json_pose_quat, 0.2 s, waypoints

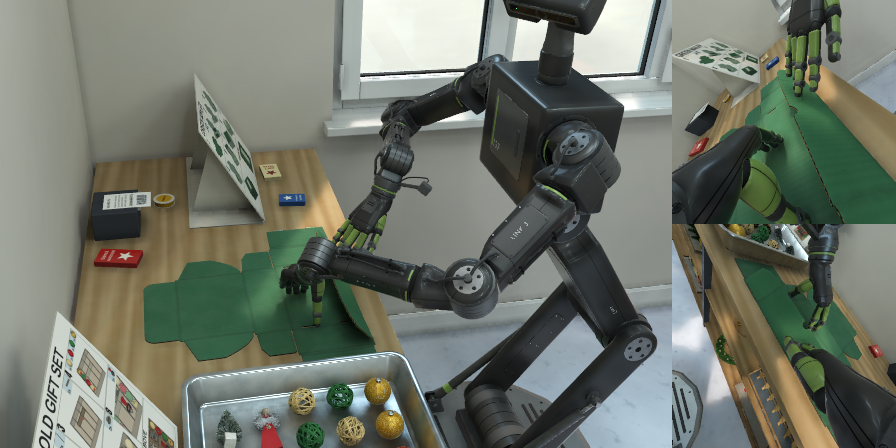R 348 -97 839, -11 -7 -99, 84 53 -13, 30, tips 56 104 74, 27 141 100, 2 157 98, -17 142 101, -40 123 85. L 526 54 815, 2 -3 -100, -13 99 -3, 96, tips 16 12 122, 21 -106 124, 5 -107 125, -13 -107 122, -28 -104 102. Base. Camera 738 1356 1791, -17 -84 -51, -98 19 2
{"right": {"position": [0.348, -0.097, 0.839], "rotation": [0.029, -0.480, -0.875, 0.056], "gripper": 0.030, "thumb": [0.056, 0.104, 0.074], "index": [0.027, 0.141, 0.100], "middle": [0.002, 0.157, 0.098], "ring": [-0.017, 0.142, 0.101], "little": [-0.040, 0.123, 0.085]}, "left": {"position": [0.526, 0.054, 0.815], "rotation": [0.009, -0.063, 0.998, -0.015], "gripper": 0.096, "thumb": [0.016, 0.012, 0.122], "index": [0.021, -0.106, 0.124], "middle": [0.005, -0.107, 0.125], "ring": [-0.013, -0.107, 0.122], "little": [-0.028, -0.104, 0.102]}, "base": [0.000, 0.000, 0.000]}

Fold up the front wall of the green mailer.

{"right": {"position": [0.334, -0.102, 0.840], "rotation": [0.027, -0.482, -0.874, 0.050], "gripper": 0.028, "index": [0.027, 0.140, 0.100], "middle": [-0.001, 0.154, 0.100], "ring": [-0.018, 0.145, 0.098]}, "left": {"position": [0.521, 0.057, 0.801], "rotation": [0.001, -0.059, 0.998, -0.001], "gripper": 0.088, "thumb": [0.016, 0.007, 0.123], "middle": [0.007, -0.097, 0.127]}}
